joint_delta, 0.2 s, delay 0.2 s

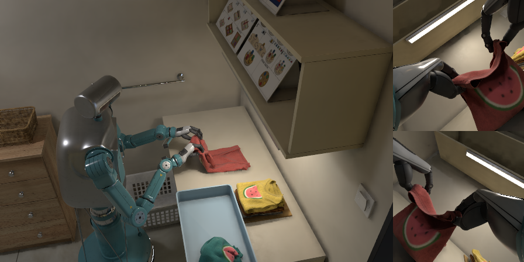R joints 27 14 -43 114 -33 -35 50, 560 -3 154, 77 31 -55, 51 21 83, 0, tips 16 40 123, 21 55 125, 4 55 124. L joints 13 12 -15 115 6 -22 7, 582 128 138, 79 -25 -55, -53 17 -83, 1, tips 16 -42 123, 21 -58 125, 4 -58 125. Torso joints 262. Base. Camera 293 -1432 1378, 14 79 -60, 98 -20 -3

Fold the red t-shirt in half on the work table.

R480501500507489504503501t501513495i499491497m500498499 L481500501507497506500499t500489496i500510496m500505498
